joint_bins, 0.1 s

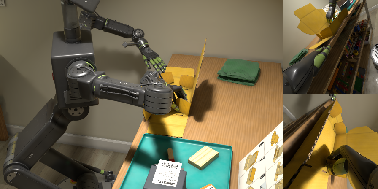R joints 94 43 -110 131 31 -65 42, 449 -105 863, 44 -30 -85, 59 81 1, 0, tips 19 40 124, 26 53 125, 4 50 124, -12 48 120, -27 49 109. L joints 78 84 -98 96 140 -49 -82, 411 353 819, 9 -21 -97, -40 89 -23, 29, tips 55 -104 75, 26 -143 97, 4 -153 101, -17 -144 97, -40 -121 88. Torso joints 342. Base. Camera 67 -1422 1732, 14 85 -50, 98 -17 -2

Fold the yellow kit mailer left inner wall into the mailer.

128 128 128 128 128 128 128 0 128 128 128 128 128 128 128 128 128 128 128 128 128 128 128 134 121 121 122 130 127 126 78 128 128 128 128 128 128 128 128 128 128 128 128 128 128 128 128 128 128 128
